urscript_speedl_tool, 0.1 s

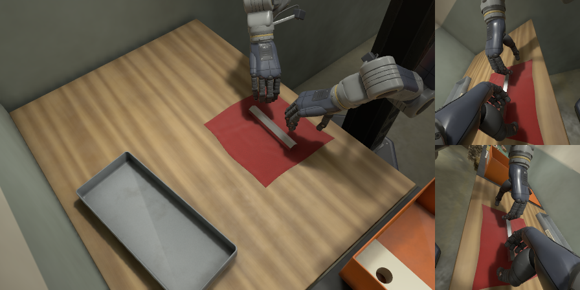R 109 696 682, 0 100 -1, 14 -1 -99, 46, tips 15 16 124, 21 77 125, 4 77 125, -13 78 122, -27 79 109. L 200 697 562, -1 100 0, 91 1 -41, 45, tips 15 -17 124, 21 -77 125, 4 -77 125, -13 -78 122, -27 -79 110. Base. Camera 1574, -4 81 58, 100 5 0

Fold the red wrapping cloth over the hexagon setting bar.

speedl(in_tool([0.084, -0.063, 0.030, 0.01, 0.01, -1.01]), a=5) # right
rq_move(133) # right
set_thumb([0.000, 0.000, 0.000]) # right
set_index([0.000, 0.000, 0.000]) # right
set_middle([0.000, 0.000, 0.000]) # right
set_ring([0.000, 0.000, 0.000]) # right
set_little([0.000, 0.000, 0.000]) # right
speedl(in_tool([0.086, 0.062, 0.036, -0.04, 0.00, 1.01]), a=5) # left
rq_move(135) # left
set_thumb([0.000, 0.000, 0.000]) # left
set_index([0.000, 0.000, 0.000]) # left
set_middle([0.000, 0.000, 0.000]) # left
set_ring([0.000, 0.000, 0.000]) # left
set_little([0.000, 0.000, 0.000]) # left
set_base([0.000, 0.000, 0.00])
